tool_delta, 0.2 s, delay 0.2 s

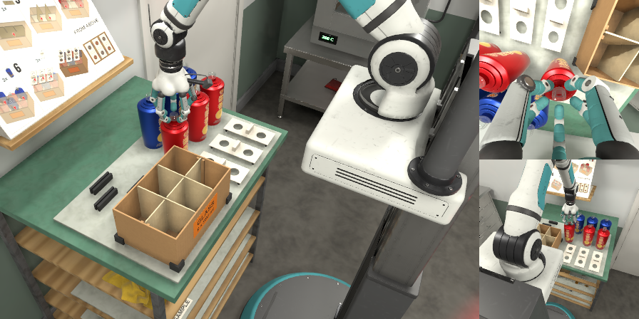R -137 759 970, 0 100 0, -91 0 -41, 39, tips 0 -28 146, 27 -9 147, 16 22 147, -15 22 147, -26 -8 147. Base. Camera 967, 4 69 72, 100 -6 0

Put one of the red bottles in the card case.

R500499510500500500482t500508500i492503500m494492500r505492500l509503500 B500500500
